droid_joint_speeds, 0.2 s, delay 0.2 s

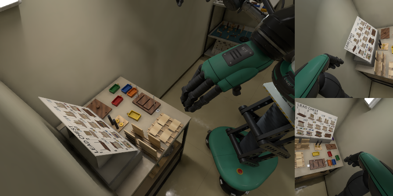R joints 126 48 -63 80 -99 112 -151, 472 -284 1388, 0 0 -100, 100 0 0, 96, tips 15 -12 123, 21 106 124, 4 106 125, -13 107 122, -28 104 102. L joints 112 22 -41 61 51 -114 22, 564 201 1376, 0 0 -100, -100 0 0, 96, tips 15 12 123, 21 -106 124, 4 -106 125, -13 -107 122, -28 -104 102. Torso joints 280. Base. Camera 704 426 1672, 1 -63 -78, -99 9 -9

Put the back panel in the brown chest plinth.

[0.00, -0.01, 0.00, -0.01, 0.00, 0.00, 0.01, 0.00, 0.000, 0.000, 0.000, 0.000, 0.000, 0.000, 0.000, 0.000, 0.000, 0.000, 0.000, 0.000, 0.000, 0.000, 0.000, 0.00, 0.01, 0.00, 0.00, 0.00, 0.01, -0.01, 0.00, 0.000, 0.000, 0.000, 0.000, 0.000, 0.000, 0.000, 0.000, 0.000, 0.000, 0.000, 0.000, 0.000, 0.000, 0.000, 0.000, 0.026, -0.163, 0.17]
